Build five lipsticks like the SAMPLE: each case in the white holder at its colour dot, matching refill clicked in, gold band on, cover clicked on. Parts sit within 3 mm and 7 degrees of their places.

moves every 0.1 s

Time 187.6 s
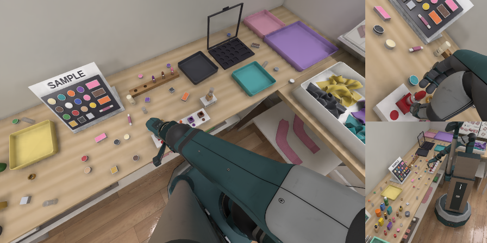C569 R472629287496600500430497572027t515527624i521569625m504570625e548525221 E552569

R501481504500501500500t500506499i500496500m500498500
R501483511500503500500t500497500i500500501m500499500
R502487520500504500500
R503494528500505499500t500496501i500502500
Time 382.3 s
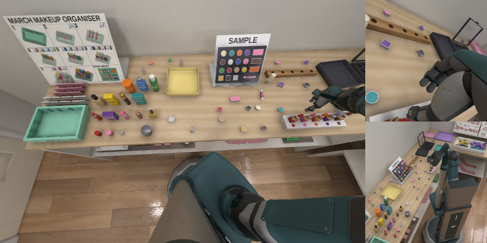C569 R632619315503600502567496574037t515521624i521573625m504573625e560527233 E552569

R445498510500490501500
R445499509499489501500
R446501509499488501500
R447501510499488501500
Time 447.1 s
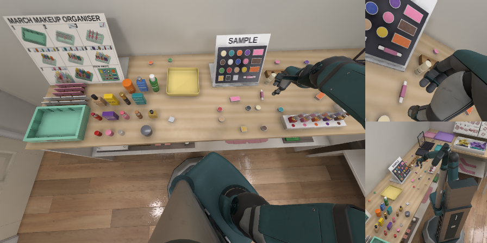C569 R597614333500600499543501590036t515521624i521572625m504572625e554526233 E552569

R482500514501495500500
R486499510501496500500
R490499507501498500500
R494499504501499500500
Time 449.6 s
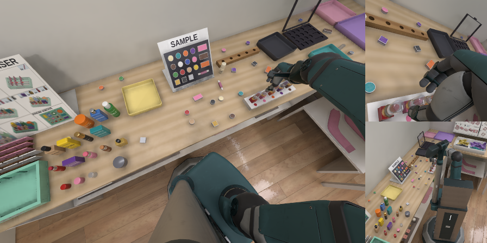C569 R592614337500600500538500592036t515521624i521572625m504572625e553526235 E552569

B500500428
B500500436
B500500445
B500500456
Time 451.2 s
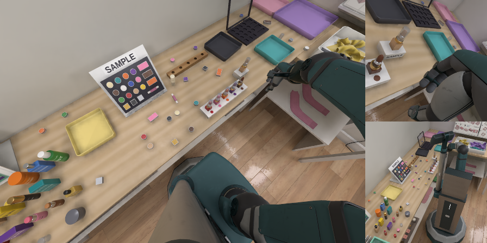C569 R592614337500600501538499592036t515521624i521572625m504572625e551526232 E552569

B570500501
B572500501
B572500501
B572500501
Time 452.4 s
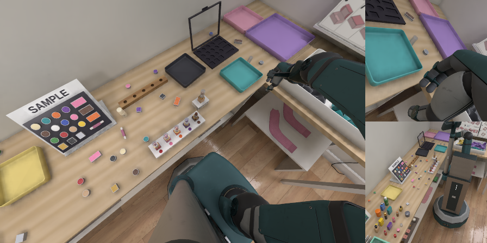C569 R592614337500600500538500592036t515521624i521572625m504572625e553526233 E552569

B520500500
B511500500
hold
hold
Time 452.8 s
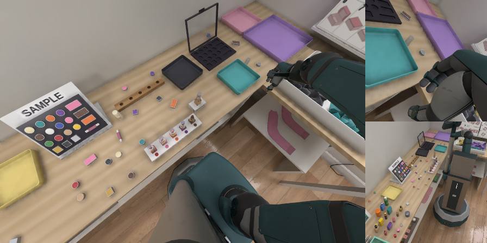C569 R592614337500600500538500592036t515521624i521572625m504572625e554526234 E552569

hold
hold
R500500503t500501500
R500500507500499500500t500507499i500497499m500498499
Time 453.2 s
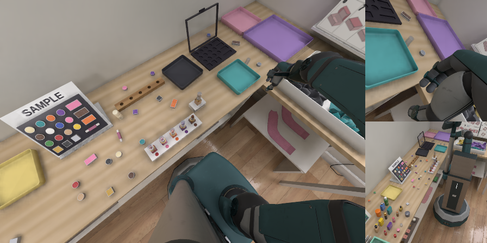C569 R592614338500600501538499592035t515522624i521572625m504572625e554526235 E552569

R500501511t500502500i500498500m500498500
R500502514t500508498i500496499m500497499
R500501517500499500500t500499500i500502500m500501500
R500502520499498500500i500500501m500499500
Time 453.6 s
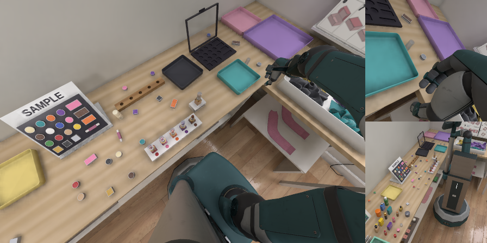C569 R592614344500600500536500593028t516527624i521570624m504570625e556527239 E552569

R500501524i500501501m500500501
R501501528500498500500
R501501532500498500500
R501501537500498500500
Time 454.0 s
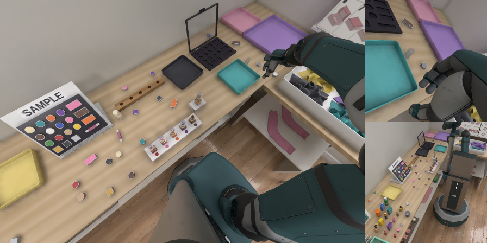C569 R593615357500600499534501594030t515524624i521570625m504570626e559530249 E552569

R500502539500498500500
R499502541500498500500
R500503545500498500500
R501503549500498500500
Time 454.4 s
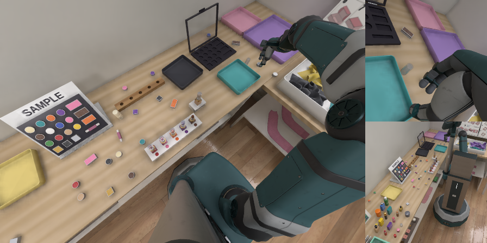C569 R593616375499600498531503595030t515524624i521570625m504570626e562538264 E552569

R501504548500498500500
R501504545500498500500
R502506541500498500500
R502508536
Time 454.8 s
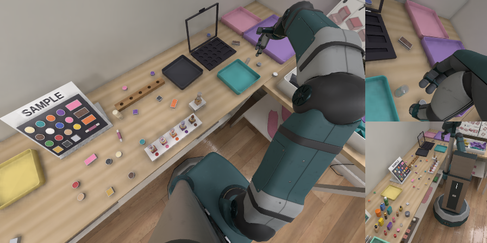C569 R594618393499600496528504596030t515524624i521570625m504570626e566552280 E552569

R500513529501499500500
R499517523501499500500
R500521514
R501522507
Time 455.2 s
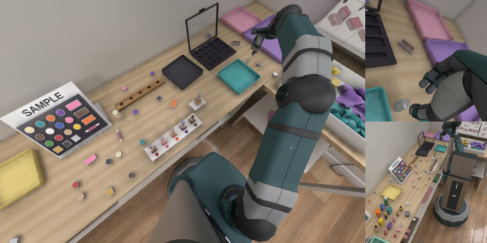C569 R594626401499600496527504596030t515524624i521570625m504570626e567563289 E552569

R501521502
R501519500
R501516499
R500511500
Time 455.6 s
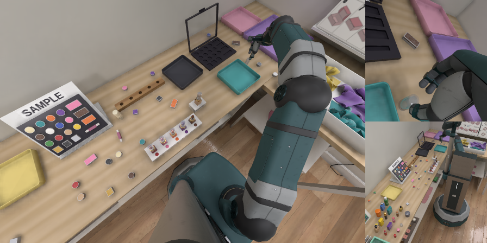C569 R594633402499600497527503596030t515524624i521570625m504570626e568565290 E552569

R499507500
R499504500
hold
hold
R500500500
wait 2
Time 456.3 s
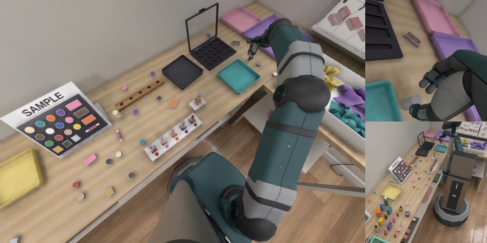C569 R594635402499600497527503596030t515524624i521570625m504570626e568565290 E552569

R500501499
R501503499
R501504500
R501505500
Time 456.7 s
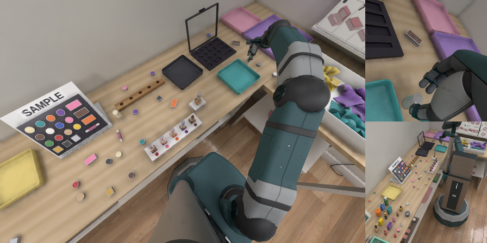C569 R594636402499600497527503596030t515524624i521570625m504570626e568565291 E552569

R501505500
R501505499
R500506499
R499506500
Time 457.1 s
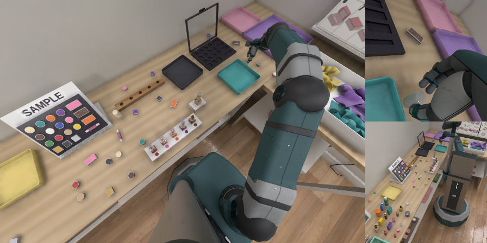C569 R594638401499600497527503596030t515524624i521570625m504570626e568566291 E552569

R499505500
R500504500
R501503499
hold
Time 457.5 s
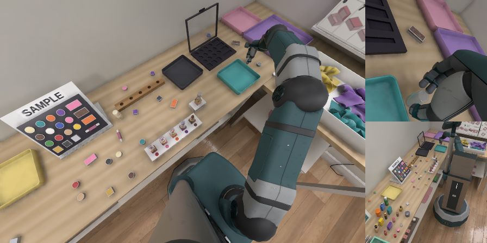C569 R594640401499600497527503596030t515524624i521570625m504570626e568566291 E552569

hold
R500500500
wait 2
Rt500504501i500495500m500494500
hold
Rt500504500i500495500m500494500
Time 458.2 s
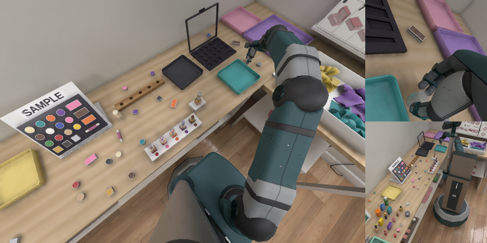C569 R594640401499600497527503596023t516527625i521566625m504565626e568566291 E552569

Rt500506500i500495500m500494500
Ri500495500m500494500
Rt500505500i500495500m500494500
Rt500505499i500497499m500498499
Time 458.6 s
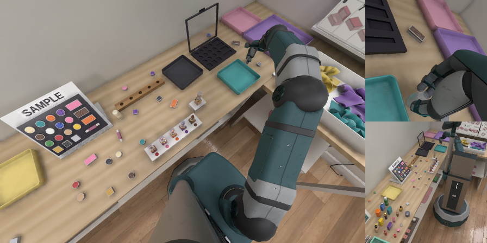C569 R594640401499600497527503596016t516530625i521562626m504560627e568566291 E552569

Rt501514495i500492497m500496497
Rt502523492i499488495m500493496
Rt502524491i499486495m500491496
Ri499485494
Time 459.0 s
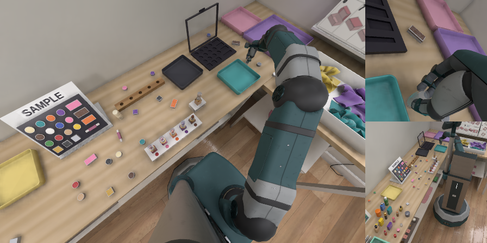C569 R594640401499600497527503596013t516533624i521561625m503560625e568566291 E552569

Rm501491496
hold
hold
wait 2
R500498500
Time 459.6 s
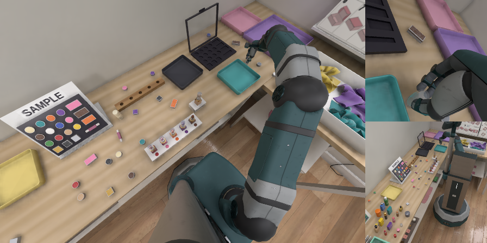C569 R594640401499600497527503596013t516532624i522561625m504560625e568566291 E552569

R500495500
R500490500
R501486500
R501483499
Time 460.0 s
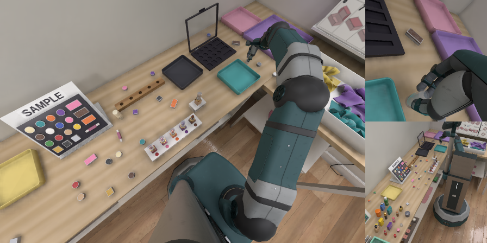C569 R594636402499600497527503596013t516532624i522561625m504560625e568566291 E552569

R501480499
R500475500
R500472500
R498469498
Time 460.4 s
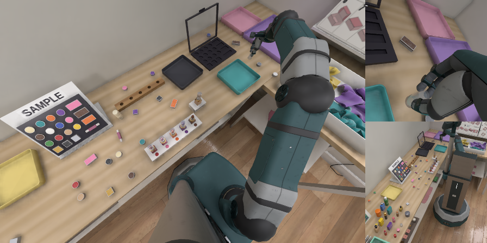C569 R595627401499600497527503596013t516532624i522561625m504560625e567563289 E552569

R495466493500499500500
R488469483
R481475473500498500500
R476485465500497500500
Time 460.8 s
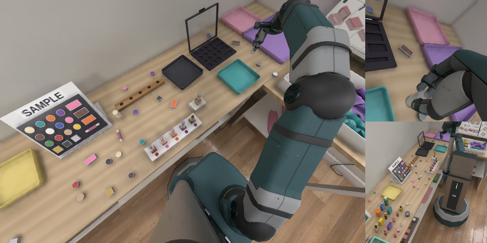C569 R590614395499600497525503597013t516532624i522561625m504560625e564553282 E552569

R473493462499497500500
R470498460499497500500
R469499460499497501500
R468499460499496501500
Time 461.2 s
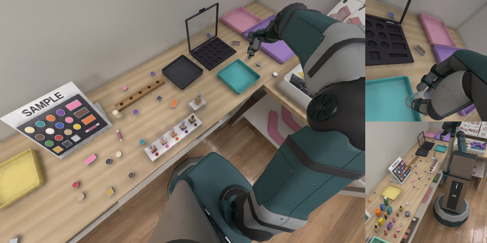C569 R578612379499600498521503598013t516532624i522561625m504560625e558539267 E552569

R469499461499496500500
R470499461499496500500
R469499461499496500500
R468499461499495500500
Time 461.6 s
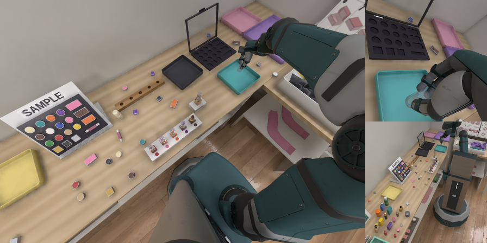C569 R565612362499600497515503599013t516532624i522561625m504560625e553531251 E552569

R467498460499495501500
R467499461499495501500
R467499462500494501500
R467500463500493500500
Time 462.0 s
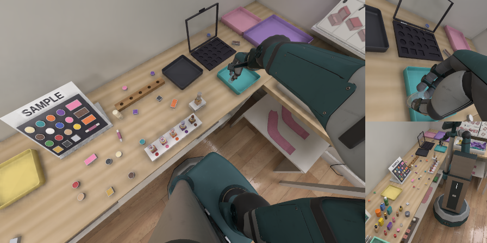C569 R552612346499600498507502600013t516532624i522560625m504560625e549526236 E552569

R467500462499493500500
R466500463499492500500
R464500463499491501500
R462499464499490501500
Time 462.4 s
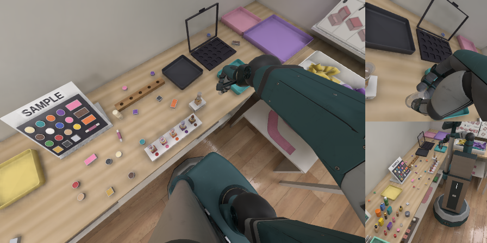C569 R539612330500600498496502600013t516533624i522560625m504560625e548525221 E552569

R461499465499490501500
R462499468499489501500
R464499471499489500500
R465499477499489500500
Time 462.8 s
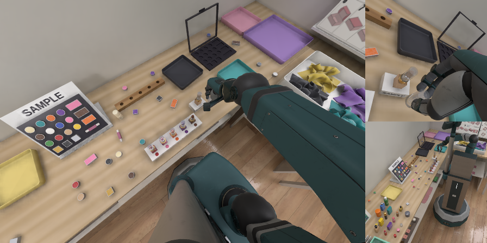C569 R525612316500600497481503598013t516533624i522560625m504560625e551525210 E552569

R466499481499490501500
R469500484500491501500
R473503485500492501500
R479506488499494501500
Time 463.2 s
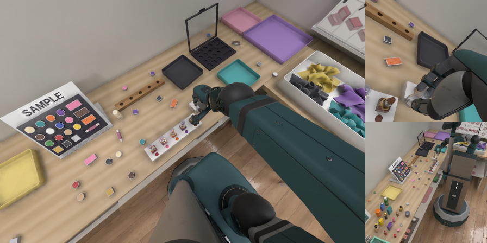C569 R513612309500600497468503595013t516533624i522560625m504560625e553526207 E552569

R484508492499496501500
R490510495500497500500
R496510498
R499507499
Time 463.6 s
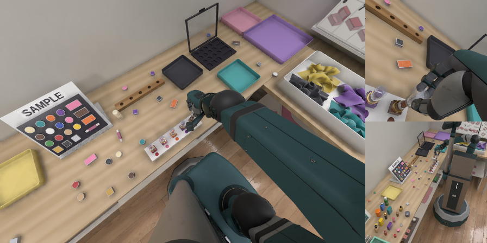C569 R509616307500600497464503593013t516533624i522560625m504560625e553526209 E552569

R499503500
R499501500
hold
R500500500
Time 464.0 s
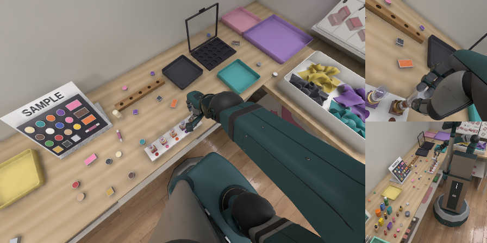C569 R509617307500600497464503593013t516533624i522560625m504560625e553526209 E552569

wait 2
R500501500
R500502500
R500502500
R500502500
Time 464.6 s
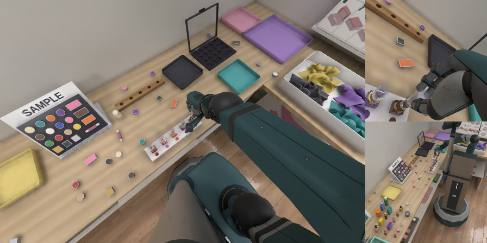C569 R509618307500600497464503593013t516533624i522560625m504560625e553526210 E552569

R500502500
R500502501
R500503501
R500504500
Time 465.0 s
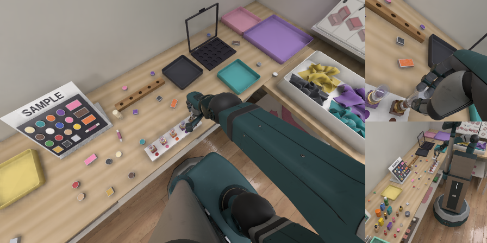C569 R509619307500600497464503593013t516533624i522560625m504560625e552525210 E552569

R501504499
R501504499
R500503500
R500503500
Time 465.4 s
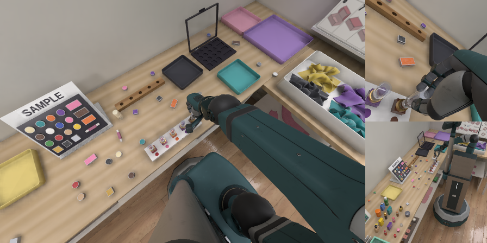C569 R509621307500600497464503593013t516533624i522560625m504560625e552525211 E552569

R500502500
R500502500
R500502501
R500503501
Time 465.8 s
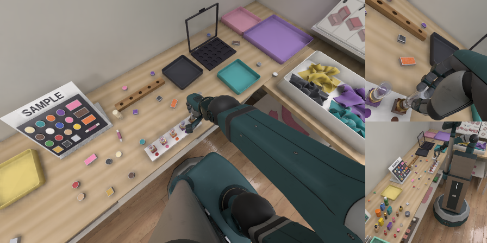C569 R509622307500600497464503593013t516533624i522560625m504560625e552525212 E552569

hold
hold
hold
R500500499
R500501498
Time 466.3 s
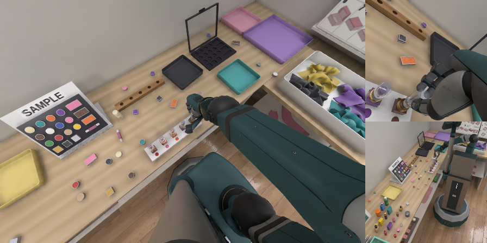C569 R509622307500600497464503593013t516533624i522560625m504560625e552525212 E552569

hold
R500502499
R501502499
R501502500
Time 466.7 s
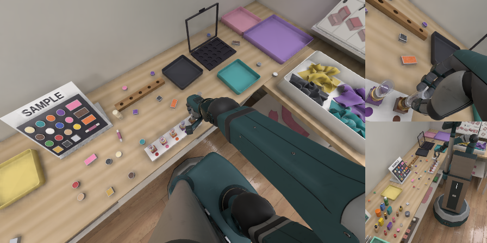C569 R509623307500600497464503593013t516533624i522560625m504560625e552525212 E552569

R501503500
R500504500
R500504499
R500505499
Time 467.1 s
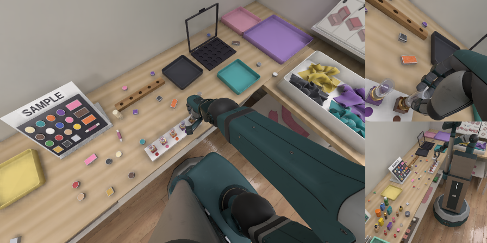C569 R509624307500600497464502593013t516532624i522560625m504560625e552525213 E552569

R500500500
hold
hold
hold
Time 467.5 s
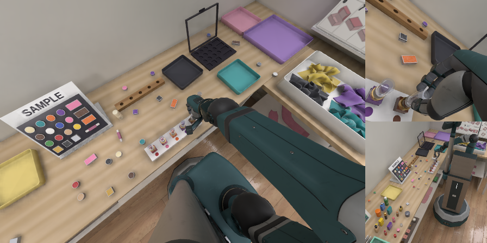C569 R509624307500600497464503593013t516532624i522560625m504560625e552525212 E552569

hold
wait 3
R500501500
R500502500
R500503500
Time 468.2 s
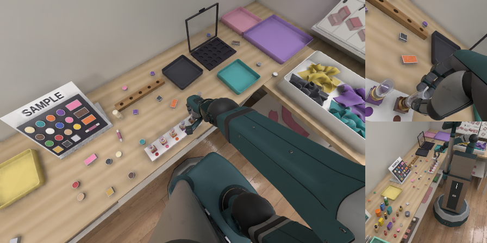C569 R509624307500600497464503593013t516532624i522560625m504560625e551525213 E552569

R500503500
R500502500
R500503499
R500503499
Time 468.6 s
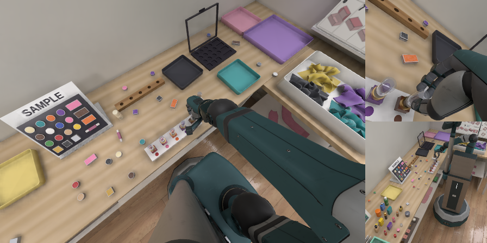C569 R509625307500600497464503593013t516532624i522560625m504560625e551525213 E552569

R500503500
R500503500
R500504500
R500504500
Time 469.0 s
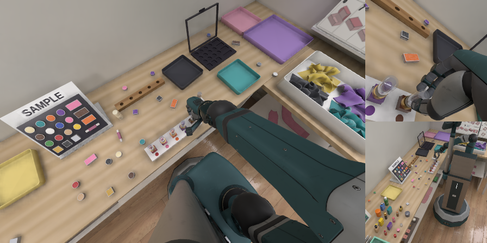C569 R509627307500600497464503593013t516532624i522560625m504560625e551525214 E552569

R500503500
R500503500
hold
R500503500
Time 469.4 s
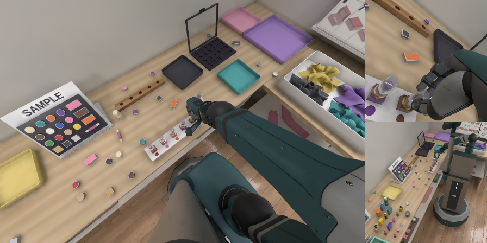C569 R509628307500600497464503593013t516532624i522560625m504560625e551525215 E552569

hold
R500502499
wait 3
R500500499
R500499499
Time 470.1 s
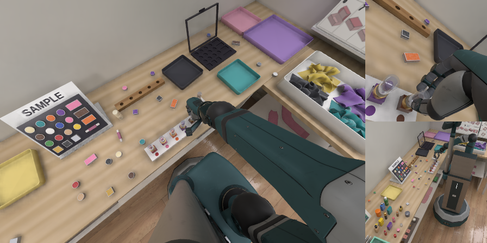C569 R509628307500600497464503593013t516532624i522560625m504560625e551525215 E552569

R500498499
R500498500
R500497501
R500497501t502524491i498486495
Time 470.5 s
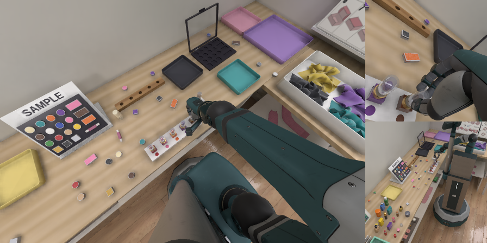C569 R509627307500600497464503593013t516532624i522560625m504560625e551525215 E552569

R500498500
hold
hold
hold
hold
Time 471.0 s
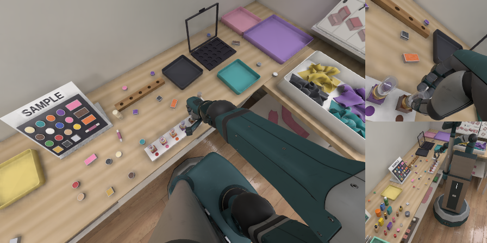C569 R509627307500600497464503593013t516532624i521561625m504560625e551525214 E552569

R499501499
R499502499
R500502500
R500502500
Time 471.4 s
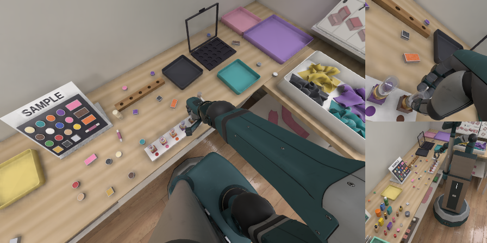C569 R509627307500600497464503593013t516532624i521561625m504560625e551525215 E552569

R500503500
hold
R500502500
R500503499
R500504499
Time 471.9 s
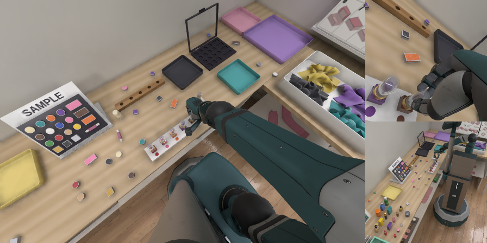C569 R509628307500600497464503593013t516532624i521561625m504560625e550525215 E552569

R500500500
hold
hold
hold
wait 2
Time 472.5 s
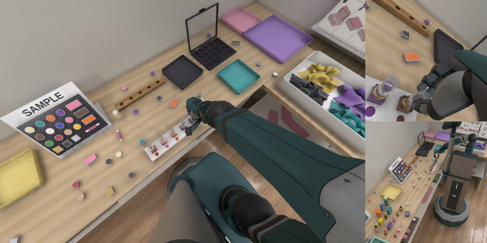C569 R509628307500600497464503593013t516532624i521561625m504560625e550525215 E552569

R500500499t500512496i499492497m501495498
Rt500499500i500499500m500499500
Rt500498500i500502500m500502500
Rt500497500i500504500m500504500
